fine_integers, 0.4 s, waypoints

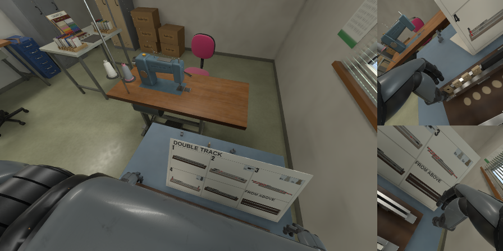R 155 -353 128, 0 0 -100, 100 -1 0, 29, tips 17 24 123, 26 69 125, 6 69 124, -13 40 67. L 166 310 48, 0 0 -100, -100 1 0, 29, tips 17 -24 124, 26 -69 125, 6 -70 125, -13 -40 67. Base. Camera 120 21 746, 56 17 -81, 29 -96 0
15481,-35333,12849,22344,22072,-1,2887,1682,2410,12343,2556,6947,12481,560,6947,12440,-1310,4018,6665,16632,30955,4761,-22062,22352,28,2888,1705,-2405,12391,2555,-6924,12470,560,-6963,12457,-1313,-4048,6654,0,0,0

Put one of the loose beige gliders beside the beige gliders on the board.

15474,-35355,12847,22344,22073,1,2975,1683,2421,12343,2544,6961,12497,560,6952,12437,-1320,4027,6615,16500,29113,4673,-22062,22353,27,2937,1627,-2406,12398,2563,-6917,12472,560,-6969,12454,-1330,-4046,6665,1,14,-1
